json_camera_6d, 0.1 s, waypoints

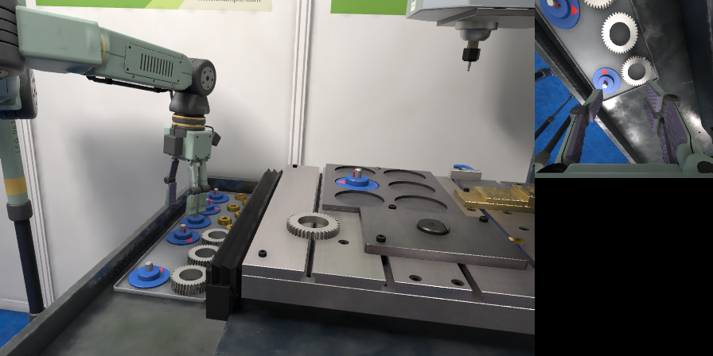R -169 47 822, -12 97 23, 81 22 -54, 59. Base. Camera 1111, 4 -95 -29
{"arm": {"position": [-0.169, 0.047, 0.822], "rotation": [0.577, -0.119, 0.808, 0.809, 0.223, -0.544], "gripper": 0.059}, "base": [0.000, 0.000, 0.000]}

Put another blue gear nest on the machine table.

{"arm": {"position": [-0.232, 0.120, 0.841], "rotation": [0.741, -0.036, 0.670, 0.656, 0.252, -0.711], "gripper": 0.059}, "base": [0.000, 0.000, 0.000]}
